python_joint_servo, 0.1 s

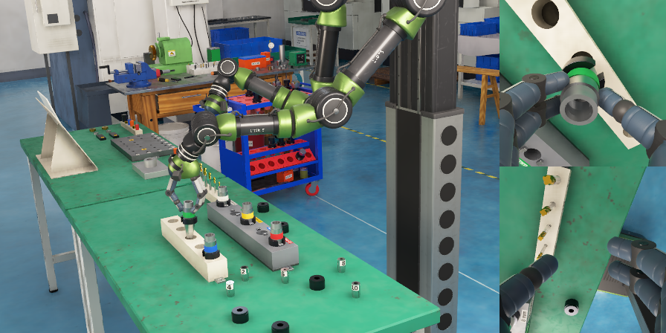R joints 41 1 117 35 -95 128, 424 -438 204, 0 0 -100, -93 -36 0, 42, tips 0 -30 145, 12 29 147, -12 29 147. L joints -16 36 57 18 -56 150, 707 9 145, 0 0 -100, 76 -65 0, 23, tips 0 20 144, 12 -20 147, -12 -20 147. Torso joints 786. Base. Camera 1254 1670 781, -39 -87 -29, -90 43 -6
right.servo_j([0.722, 0.018, 2.036, 0.610, -1.660, 2.232])
right.gripper.move(0.042)
right.move_thumb(0.000, -0.030, 0.145)
right.move_index(0.012, 0.029, 0.147)
right.move_middle(-0.012, 0.029, 0.147)
left.servo_j([-0.283, 0.622, 0.988, 0.319, -0.976, 2.625])
left.gripper.move(0.023)
left.move_thumb(0.000, 0.020, 0.144)
left.move_index(0.012, -0.020, 0.147)
left.move_middle(-0.012, -0.020, 0.147)
torso.move(0.786)
base.move(0.000, 0.000, 0.000)

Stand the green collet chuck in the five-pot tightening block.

right.servo_j([0.721, 0.017, 2.035, 0.610, -1.659, 2.232])
right.gripper.move(0.043)
right.move_index(0.012, 0.030, 0.147)
left.servo_j([-0.290, 0.583, 1.129, 0.444, -1.164, 2.410])
left.gripper.move(0.008)
left.move_thumb(0.000, 0.005, 0.138)
left.move_index(0.012, -0.007, 0.142)
left.move_middle(-0.012, -0.006, 0.142)
